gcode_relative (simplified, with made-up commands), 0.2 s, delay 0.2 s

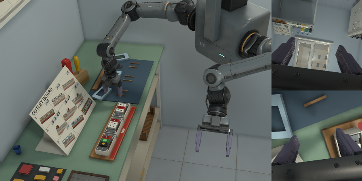R 409 -454 85, 0 0 -100, -50 87 0, 85. L 511 431 420, 66 56 -50, -64 77 0, 94. Base. Camera 1185 1031 1403, -42 -66 -62, -82 57 -7

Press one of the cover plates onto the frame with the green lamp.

T1 G91 G1 X9.5 Y-40.4 Z-4.9 A0.0 B-0.4 C-2.6 S84.8
